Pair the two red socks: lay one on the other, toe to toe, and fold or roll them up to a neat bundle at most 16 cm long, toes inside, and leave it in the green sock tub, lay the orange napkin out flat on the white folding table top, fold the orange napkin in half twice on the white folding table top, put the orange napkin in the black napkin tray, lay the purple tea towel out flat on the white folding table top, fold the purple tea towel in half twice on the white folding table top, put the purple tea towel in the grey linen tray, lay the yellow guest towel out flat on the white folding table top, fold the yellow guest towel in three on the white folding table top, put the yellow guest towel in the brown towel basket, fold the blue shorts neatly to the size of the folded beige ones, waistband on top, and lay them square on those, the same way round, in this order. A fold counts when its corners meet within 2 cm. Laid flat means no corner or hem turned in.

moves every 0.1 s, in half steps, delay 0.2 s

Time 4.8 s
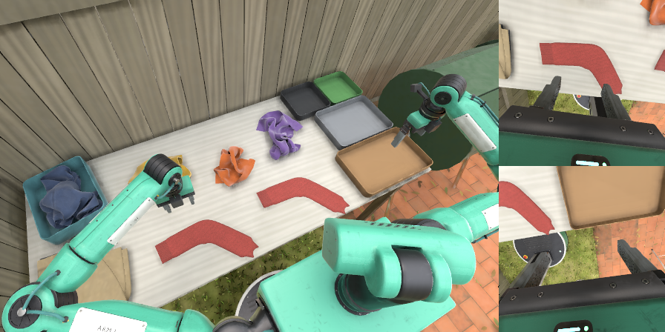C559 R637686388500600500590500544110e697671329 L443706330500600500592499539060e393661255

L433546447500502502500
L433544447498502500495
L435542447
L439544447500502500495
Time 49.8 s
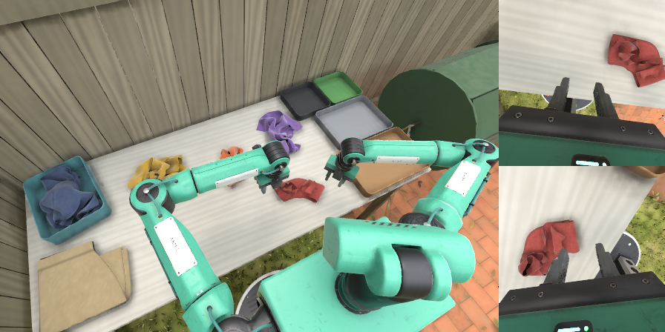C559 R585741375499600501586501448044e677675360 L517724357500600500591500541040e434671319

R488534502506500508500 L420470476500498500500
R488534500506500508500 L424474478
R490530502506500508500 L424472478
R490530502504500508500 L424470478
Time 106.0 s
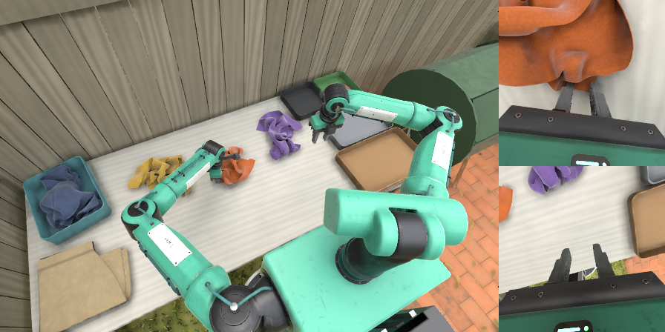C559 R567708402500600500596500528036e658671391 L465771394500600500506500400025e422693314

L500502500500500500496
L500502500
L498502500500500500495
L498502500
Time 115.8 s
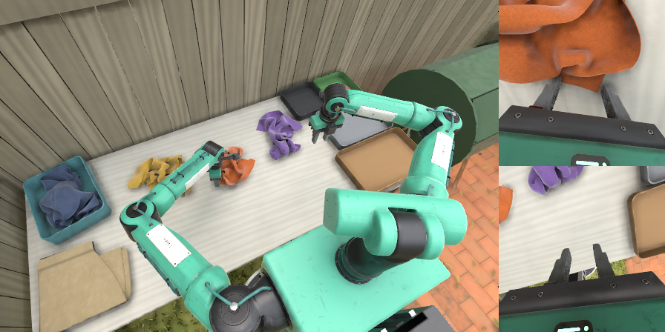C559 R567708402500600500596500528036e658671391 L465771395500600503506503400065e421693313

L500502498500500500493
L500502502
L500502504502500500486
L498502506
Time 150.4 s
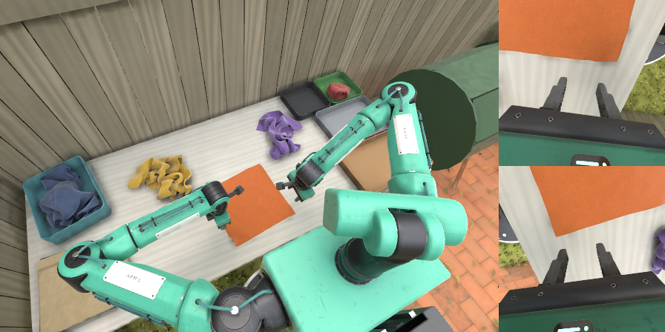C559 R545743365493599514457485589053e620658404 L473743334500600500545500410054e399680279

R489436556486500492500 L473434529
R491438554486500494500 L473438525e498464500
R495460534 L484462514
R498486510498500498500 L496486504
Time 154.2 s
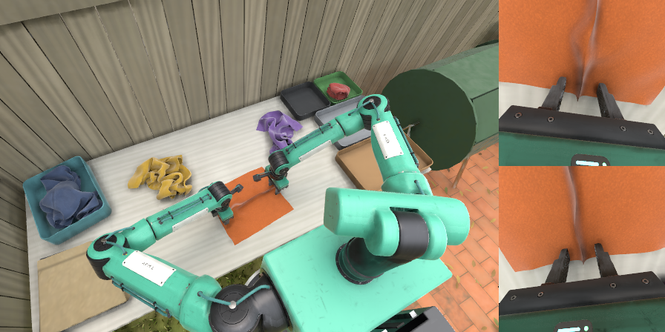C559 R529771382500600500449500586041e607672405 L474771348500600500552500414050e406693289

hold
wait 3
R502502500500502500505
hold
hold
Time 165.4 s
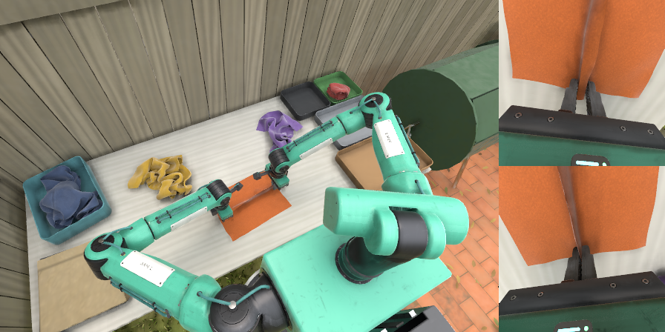C559 R529766382501600500449500586002e608670405 L474766348500600500552500414015e405691288

R502444500e510464500 L500444496e498486500
R502442500e510466498 L500442498e496470506
R502444498e510470498 L500444498e496462508
R502444500e510470498 L500442500
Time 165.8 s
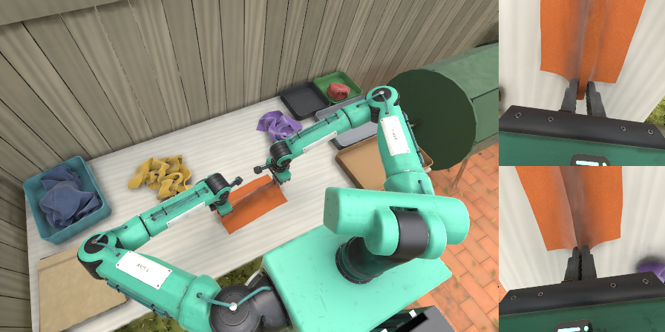C559 R529755382500600500449500586002e611663405 L473755348500600500552500414015e404687288

R502444498e510470498 L500442498
R502446498e508472496 L498444498
R500448498 L500446498
R500466498 L500466498
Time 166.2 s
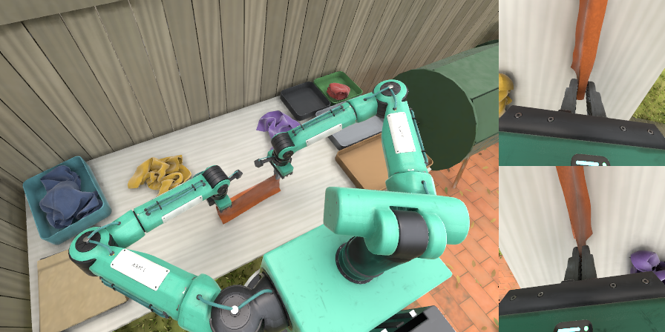C559 R529743382501600500449500586002e613657405 L473742348500600500552500414015e402679288

hold
hold
hold
hold
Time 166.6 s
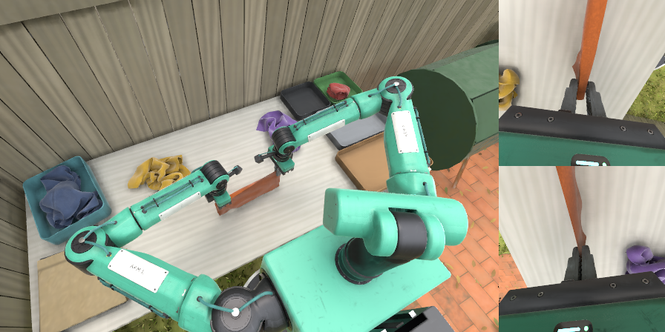C559 R529737382501600500449500586002e614653404 L473737348500600500552500414015e402676288

hold
hold
hold
hold
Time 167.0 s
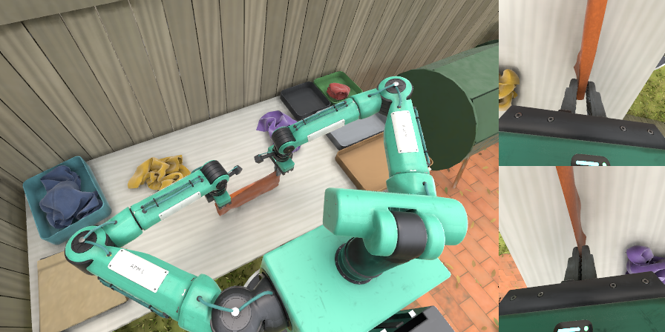C559 R529737382501600500449500586002e614653404 L473737348500600500552500414015e402676288

hold
hold
R500514502500504502500 L498514508500504500500
R498528508498506500500 L492528520498506500500
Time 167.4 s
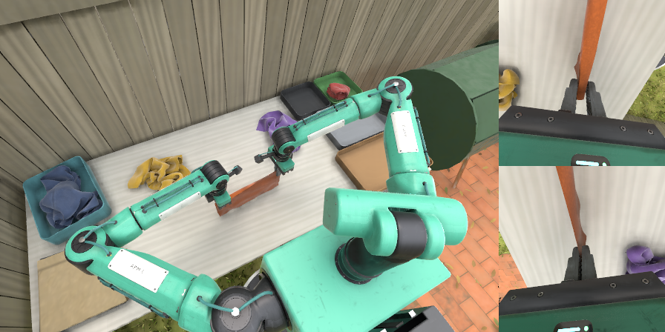C559 R529737382501600500449500586002e614653404 L473737348500600500552500414015e402676288

R496534516492506496500 L487534532492506498500
R489530524486506494500 L483532540486506494500
R485530530482508490500 L479532544482506490500
R483534534478508488500 L477534546478508488500
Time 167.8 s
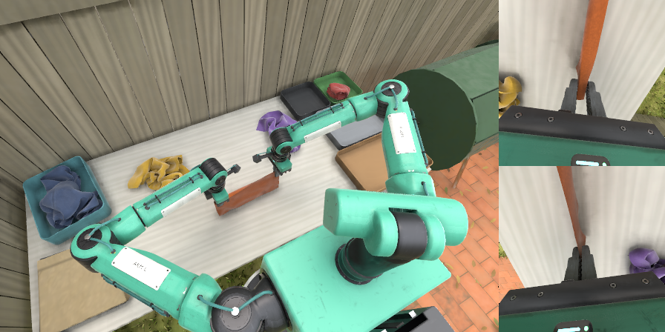C559 R528743385502600496452505588002e613656405 L471743353502600496548496412015e403679290

R481540536474504487500 L475540547476506487500
R481546542474502489500e452544501 L477544552476502487500e519516528
R479546544476500489500 L479544552476500489500e539522555
R479544542476500487500 L479544548476500489500e547528559
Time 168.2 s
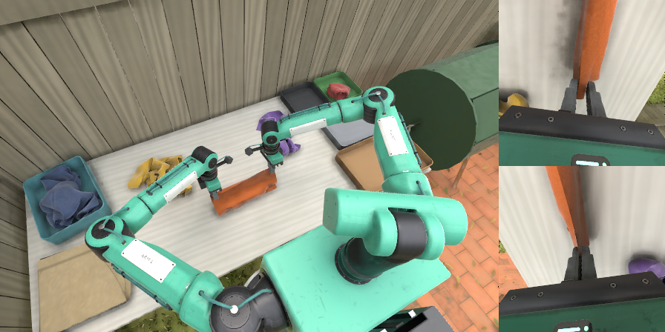C559 R524751393511597478457524587002e607664405 L465751363510597479543476413015e407683298

R479548542476500487500 L479546544476500489500
R477546542478500490500 L477544542476500489500
R481538532482500492500 L481536534480500492500
R487524524486500492500 L487524524486500494500
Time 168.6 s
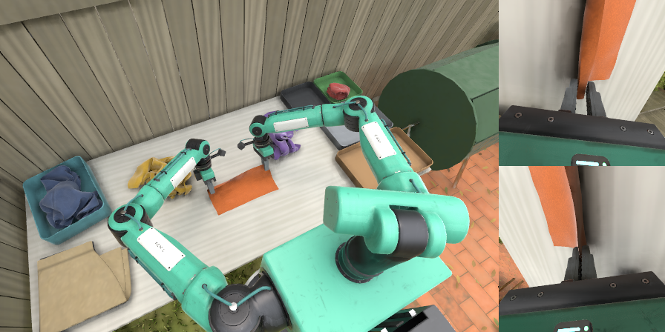C559 R519762402519590461461543581002e595673405 L460761374519590461540457419015e416688309

R490518520488500494500 L490518518488500494500
R490516518490500496500 L492516516490500496500
R494512510494500496500 L496510510494500498500
hold
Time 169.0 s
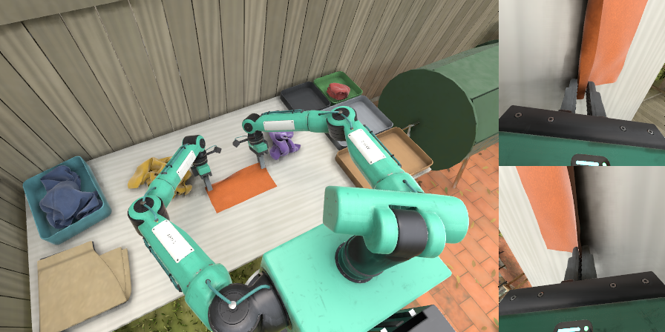C559 R516767408524584451463554575002e583683401 L457767379524584451537445425015e426693318

hold
R502496498
hold
hold
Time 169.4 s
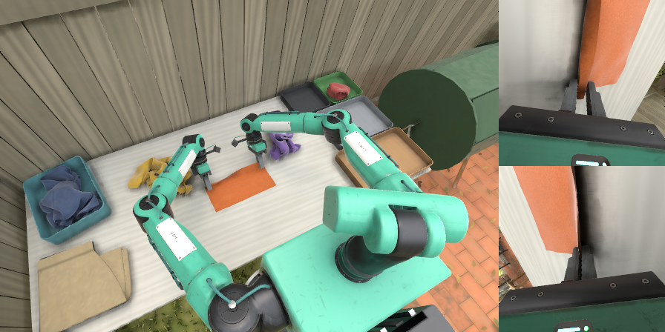C559 R515769409525583450464556574002e579685400 L457768380524583450537444426015e428695320

R500498500500500500507 L500498500500500500504
R500496504500500500515 L500496502500500500514
R500494504 L500496504
R498498506500500500508 L498500506
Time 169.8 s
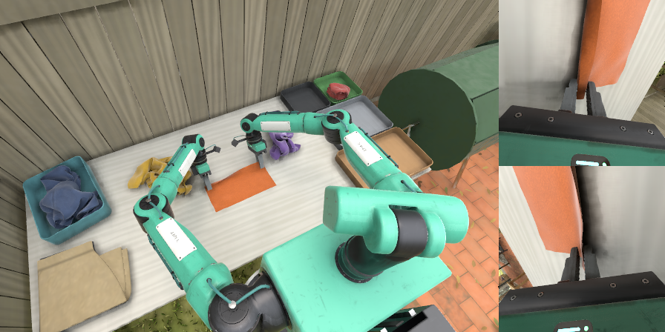C559 R515768409525582449464557574015e579685400 L457768380525583449537444426023e429694320

R498498506 L498498506
R498496508502500502504 L498496508
R494484516506500502500 L496484514504500502500
R489470524508500504500 L492468520508500504504
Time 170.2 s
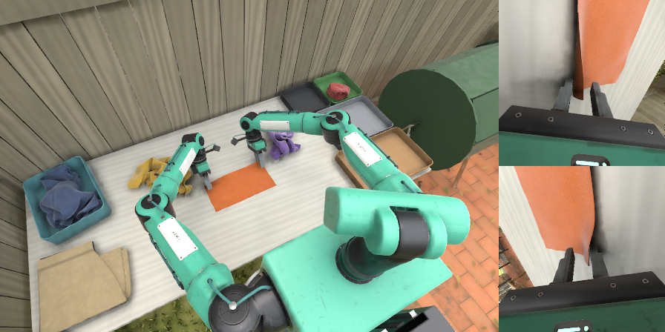C559 R515768410526582449464557574027e578685399 L456767382525583449537444426029e430694321

R487462524508500504500 L488460522510500504500
R492460520510500504509 L488458518510500506504
R498450502520500508500e532450517 L498452502518500510500e470466483
R508440484528500515508e565430525 L508442486528500513508e443456459
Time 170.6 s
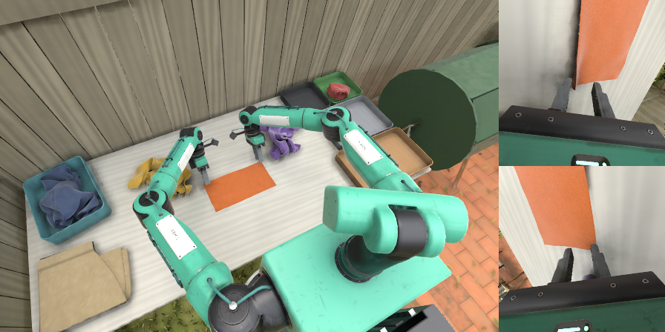C559 R513762416523585454463552577037e577682400 L454761386523586454538449423037e429691322

R515430474532500517500e578428522 L513434472532500515500
R515428472532502517507e570434516 L513430470532500515507
R511428474530502517500e560436507 L513430474532500515500
R511432476530500515508e552442503 L515432476532500515508
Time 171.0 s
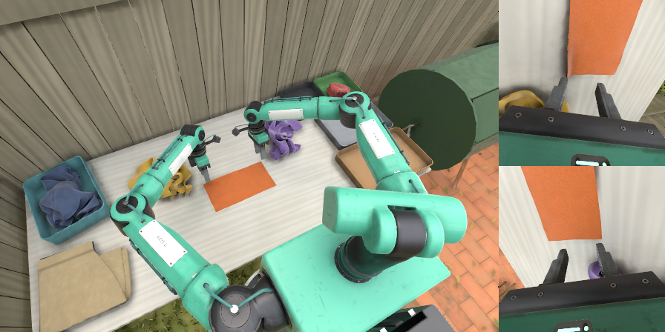C559 R514749413514595472458531585052e590669404 L455749384513595472542469415052e418682314

R513432474530500515500e550444499 L515432476530500515500
R513434476528500515500e544446495 L510432478528500513500
R510460484518500508500 L506458484518500508500
R504484494
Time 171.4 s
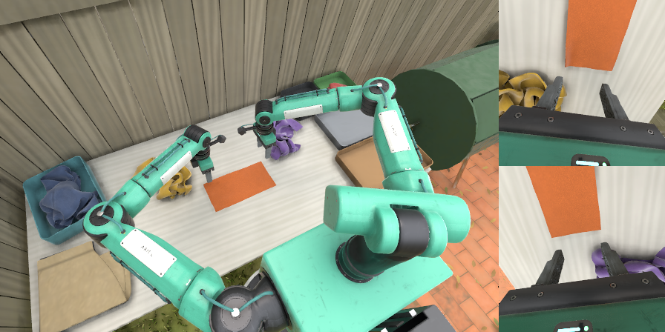C559 R516735408503600495457506590060e603655405 L458735379502600495544494410060e409672303

hold
L500502500
hold
hold
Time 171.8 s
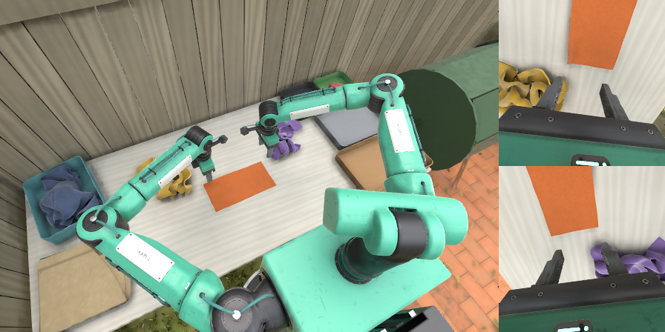C559 R517731407501600500457500590060e606650404 L458731378500600500544500410060e407671300

R502496496 L502496496
R502498496 L502496496
L502498498
R502498498
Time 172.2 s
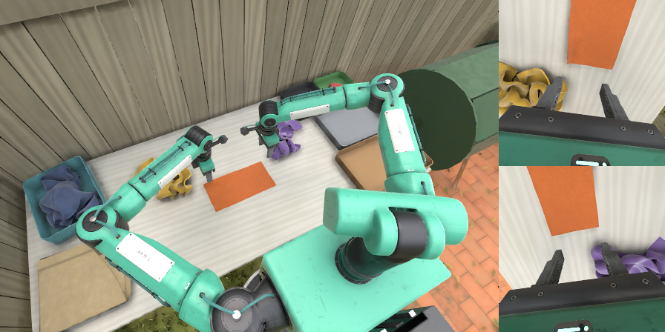C559 R517731406501600500457501590060e606650404 L458731377500600500544500410060e407670300

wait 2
R500502488500512502500 L504502506500514500500
R499506476500524502500 L508504516500526498504
R499508472500530502500 L510506520500532498500
R499508472500530502504 L508506522500534500500
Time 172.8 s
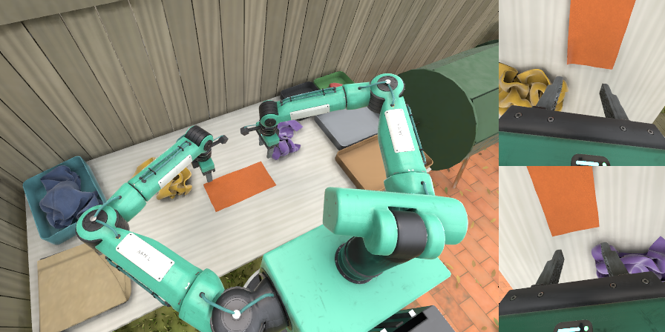C559 R517731406500600500459500591060e607650404 L458731378500600500541500409060e407671300

R497508472500530500500 L506508520500534500500
R497508472500530500500e486498500 L508506520500534498500
R499508472500530502500 L508506520502532498500
R499508470500530502500 L508508522502532498500
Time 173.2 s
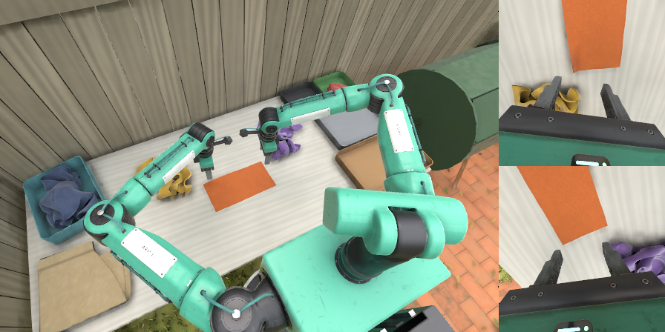C559 R516733400499600500481500598064e606651404 L460733383501600499517499401064e410672304

R501510470500530502500 L508510520500534498503
R499508472500530502500 L508510520500534500500
R499508472500530502500 L508510520502532500496
R499508472500530502500 L508508518502532498497e516500520
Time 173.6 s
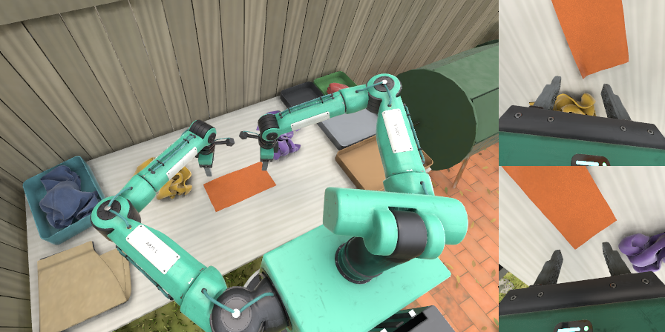C559 R516736394498600500503500600064e604651404 L461735388502600499492499400067e413673308

R501508472500528500500 L506508518500532498500
R497508472500528500500 L510508516500534500500
R489516472500532502500 L520518512500532500500
R481524474500534502500e468510499 L530524509500530498500
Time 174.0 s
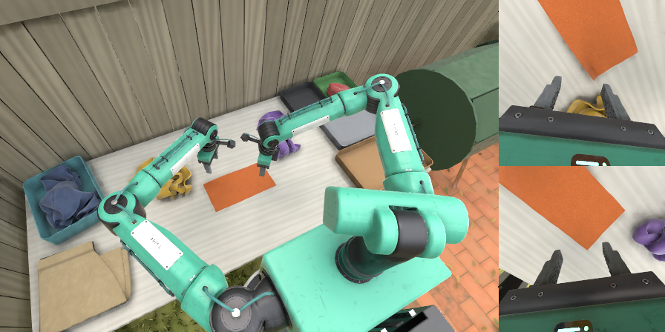C559 R515738389497600501525500597064e603651404 L463737392503600499468500405064e416674312

R477530475500534502500 L534528507500532498500
R473530475502534502500 L536530507500532500500
R474530477502536502500 L536530507500530500500
R474528477502536502500 L534528507500530498500
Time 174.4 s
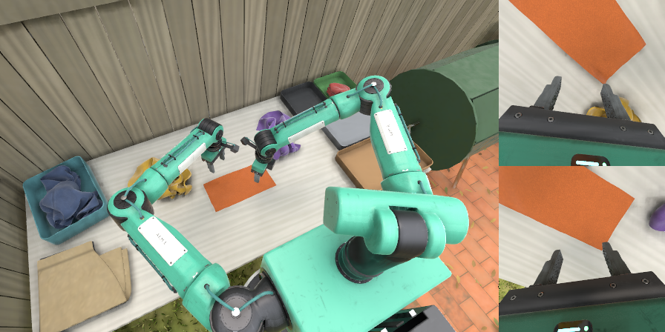C559 R511743383496600502548500588064e597653404 L468743395503600497446500416064e419677316

R472528477500534502500 L532526507500530498500
R470528477500534502500e456520493 L532528507498532500500
R473528475502534500500 L532528509498530500500e529510525
R475528475502534500500 L534528509500530498500
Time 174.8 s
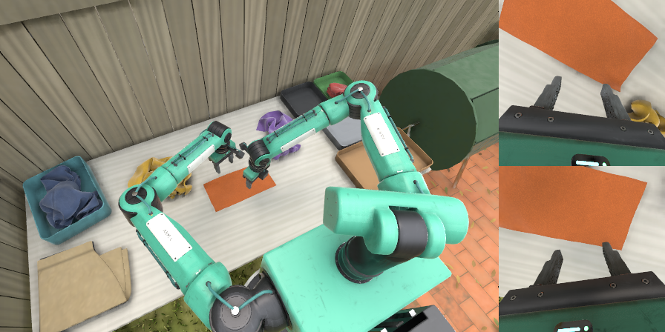C559 R505749379496600503570500572064e589658404 L475749397504600496429500430064e424680320

R474530477502534502500 L534528507500532498500
R476536479502532502500 L530534505500530500500
R484554486500520502500 L520552504500518500500
R494570492 L510568502
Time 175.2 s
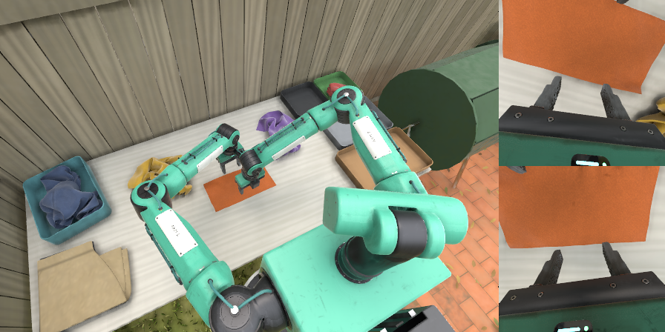C559 R499756374497600505586500552064e579662402 L482756399503600494414500449064e430683325

R502554496 L502556500
R502526498 L502528500
R502512498 L502512498
R502510498 L502510496
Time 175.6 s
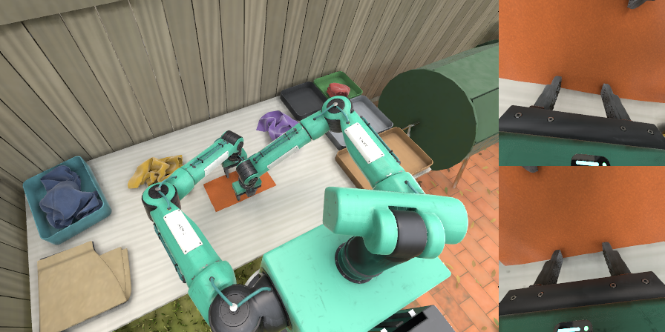C559 R497768372497600505590500544064e575671401 L484768400503600493410500456064e435690327

hold
hold
hold
hold
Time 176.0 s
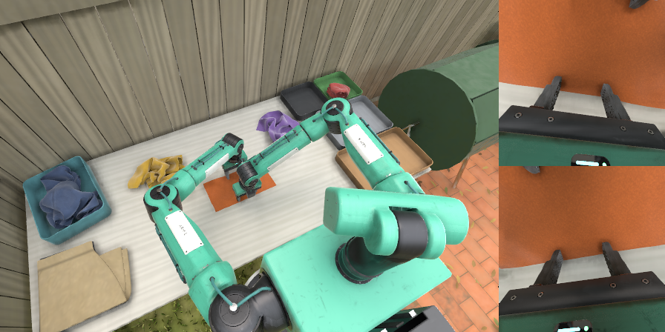C559 R497770372497600506590500544064e575672400 L485770399503600494410500456064e435691327

R502504500500500500490 L500500498500500500490
R502504498500500500490 L500500498500500500490
R500502498500500500490e494498498 L500500498500500500490
R500502498500500502490 L500500498500500500490
R500504498500500502490 L500500498500500500490
